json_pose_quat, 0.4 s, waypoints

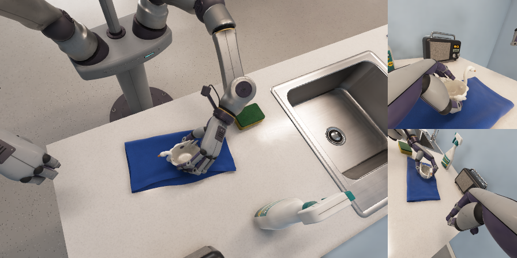R 574 -375 151, 0 1 -100, 90 44 0, 0, tips 14 48 136, 23 54 138, 6 34 89, -11 28 76. L 688 -89 45, -24 -68 -69, -85 50 -19, 57, tips 17 -19 137, 26 -92 138, 5 -93 138, -15 -87 134. Camera 842 -199 647, -31 28 -91, 56 83 6
{"right": {"position": [0.574, -0.375, 0.151], "rotation": [0.004, -0.528, -0.849, -0.004], "gripper": 0.000, "thumb": [0.014, 0.048, 0.136], "index": [0.023, 0.054, 0.138], "middle": [0.006, 0.034, 0.089], "ring": [-0.011, 0.028, 0.076]}, "left": {"position": [0.688, -0.089, 0.045], "rotation": [0.289, 0.424, -0.815, 0.269], "gripper": 0.057, "thumb": [0.017, -0.019, 0.137], "index": [0.026, -0.092, 0.138], "middle": [0.005, -0.093, 0.138], "ring": [-0.015, -0.087, 0.134]}}

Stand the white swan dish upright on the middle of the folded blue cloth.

{"right": {"thumb": [0.017, 0.055, 0.135], "index": [0.022, 0.047, 0.135], "middle": [0.005, 0.032, 0.087], "ring": [-0.011, 0.029, 0.077]}, "left": {"position": [0.688, -0.089, 0.043], "gripper": 0.042, "thumb": [0.018, -0.038, 0.133], "index": [0.027, -0.081, 0.138], "middle": [0.004, -0.084, 0.137], "ring": [-0.015, -0.088, 0.134]}}
